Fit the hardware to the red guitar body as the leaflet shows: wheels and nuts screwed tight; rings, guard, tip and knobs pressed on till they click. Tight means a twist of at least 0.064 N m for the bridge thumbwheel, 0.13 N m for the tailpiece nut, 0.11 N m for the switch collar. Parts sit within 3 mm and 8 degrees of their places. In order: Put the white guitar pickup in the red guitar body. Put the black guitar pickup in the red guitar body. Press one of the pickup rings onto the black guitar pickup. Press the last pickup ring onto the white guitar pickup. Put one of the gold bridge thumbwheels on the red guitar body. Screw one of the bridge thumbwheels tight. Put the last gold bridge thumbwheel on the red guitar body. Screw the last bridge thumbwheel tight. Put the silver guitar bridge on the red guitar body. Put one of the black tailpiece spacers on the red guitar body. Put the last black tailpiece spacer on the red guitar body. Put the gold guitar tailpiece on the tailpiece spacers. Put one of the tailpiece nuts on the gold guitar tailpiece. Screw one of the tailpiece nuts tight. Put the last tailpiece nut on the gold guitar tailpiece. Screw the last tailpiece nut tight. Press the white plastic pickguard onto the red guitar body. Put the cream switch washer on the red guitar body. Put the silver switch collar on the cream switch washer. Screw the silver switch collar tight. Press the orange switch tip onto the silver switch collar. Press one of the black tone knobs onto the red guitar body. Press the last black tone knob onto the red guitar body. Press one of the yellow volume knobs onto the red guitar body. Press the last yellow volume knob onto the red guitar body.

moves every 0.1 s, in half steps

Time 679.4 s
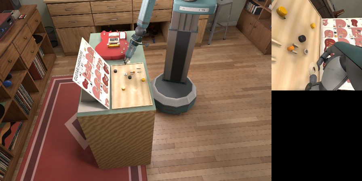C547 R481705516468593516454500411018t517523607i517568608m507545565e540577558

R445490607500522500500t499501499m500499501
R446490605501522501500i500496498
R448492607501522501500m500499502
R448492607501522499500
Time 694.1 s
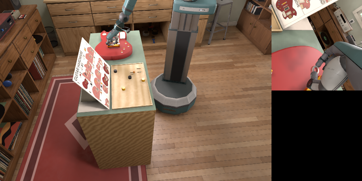C547 R451700566493599514411500455007t518530607i518562608m507544568e527575587

R456500612500520500500
R458500613500520500500
R458498613500520500500t499502498i501496498m500500499
R459498612500520500500m500500498
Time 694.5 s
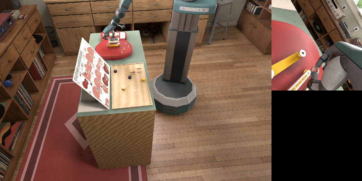C547 R443700589495599515405500469007t518531607i518562608m507544567e523577598

R458498611500520500500
R458500611500518500500
R458500611501518501500m500500499
R458500611501518501500
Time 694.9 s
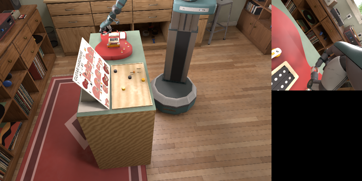C547 R434701611498599515402500482007t517531607i518562608m507544566e521581609

R460502608500518500500
R467508592500514500500
R476512567501510501500
R487512540501506501500
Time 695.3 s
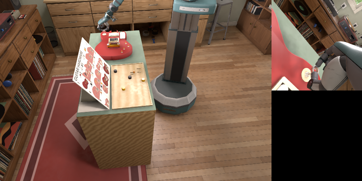C547 R428702626499599515400501491007t517531607i518562608m507544565e520588618

R495506517t500501499i500497499
Rm500500501
Rm500500502
hold
hold
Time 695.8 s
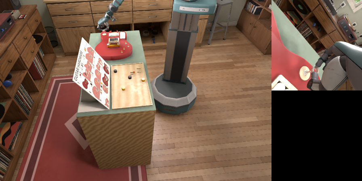C547 R427703629499599516400500492007t517531607i518562608m507544567e520589619

R500504500498502496500
R500510500495504490500
R500514500
R500514500498502496500
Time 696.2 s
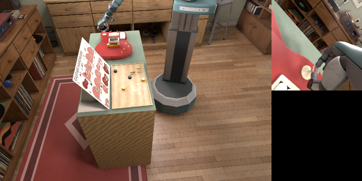C547 R428705629504599514400505494007t517531607i518562608m507544567e519592619

R500508500
hold
hold
R500510500500500497500
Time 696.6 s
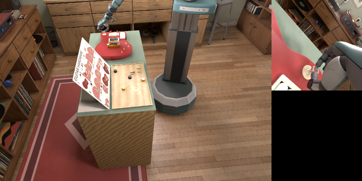C547 R427706629504599513400505494007t517531607i518562608m507544567e519593619

R500520500
R500524500500500497500
R500520500500500497500
hold
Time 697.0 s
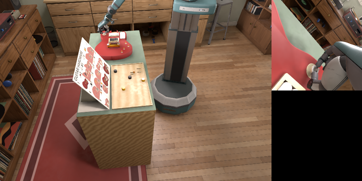C547 R428710629507599513400507494007t517531607i518561608m507544567e519597619

R500504500
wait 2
Ri500498499
Rt500500501i500499500
Rt500498500i500502500
Rt500496500i500504500
hold
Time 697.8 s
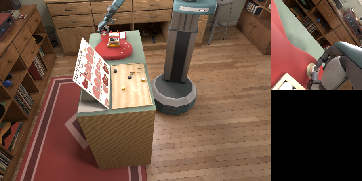C547 R428710629507599513400508494010t517529607i518563608m507544567e518598619

Rt500499500i500503500m500500501
Rm500500504
Rm500500505
Rm500500505
